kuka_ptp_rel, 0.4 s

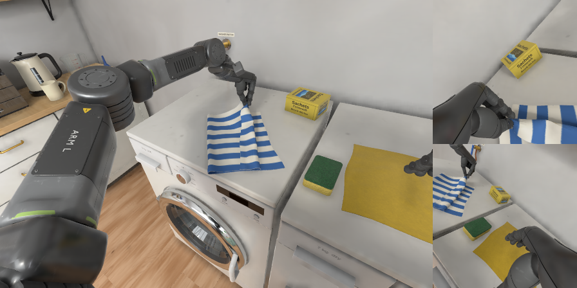R joints 113 47 -80 124 -103 72 -115, 460 -72 144, 2 20 -98, 94 34 9, 96, tips 15 -13 123, 21 106 124, 4 106 126, -13 107 121, -28 101 104. L joints 117 44 -114 52 120 -48 -19, 713 373 76, 8 -3 -100, -94 33 -9, 0, tips 15 -39 125, 25 -48 125, 5 -50 126, -10 -43 56, -22 -42 51. Torso joints 181. Head 36 32. Camera 151 54 423, 59 50 -63, 58 -81 -10

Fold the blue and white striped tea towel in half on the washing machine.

L: PTP_REL {A1 -2.02, A2 -1.19, A3 0.16, A4 -1.18, A5 -0.80, A6 1.84, A7 0.95}
